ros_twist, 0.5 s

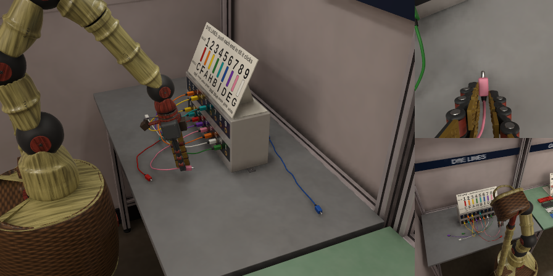R 435 -34 906, 16 -6 -98, -34 -94 0, 13. Base. Camera 83 -1185 1737, 31 80 -52, 93 -38 -3

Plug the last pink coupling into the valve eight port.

twist: {linear: {x: 0.095, y: 0.057, z: 0.210}, angular: {x: 0.01, y: -0.01, z: 0.44}}
gripper: {position: 0.000}
cmd_vel: {linear: {x: 0.000, y: 0.000}, angular: {z: 0.000}}
